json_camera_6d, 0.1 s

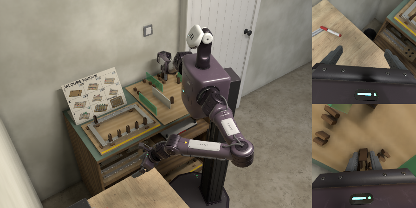R 86 -227 2482, 2 78 63, -22 62 -75, 30. L -89 312 1459, -60 50 62, 27 -61 74, 110. Base. Camera 1425, -2 -78 -63
{"right": {"position": [0.086, -0.227, 2.482], "rotation": [0.974, 0.128, -0.184, -0.224, 0.618, -0.754], "gripper": 0.030}, "left": {"position": [-0.089, 0.312, 1.459], "rotation": [-0.751, -0.617, -0.236, 0.268, -0.612, 0.744], "gripper": 0.110}, "base": [0.000, 0.000, 0.000]}

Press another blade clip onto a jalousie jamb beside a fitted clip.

{"right": {"position": [0.087, -0.227, 2.482], "rotation": [0.974, 0.129, -0.184, -0.224, 0.619, -0.753], "gripper": 0.000}, "left": {"position": [-0.089, 0.312, 1.459], "rotation": [-0.751, -0.616, -0.236, 0.268, -0.612, 0.744], "gripper": 0.110}, "base": [0.000, 0.000, 0.000]}
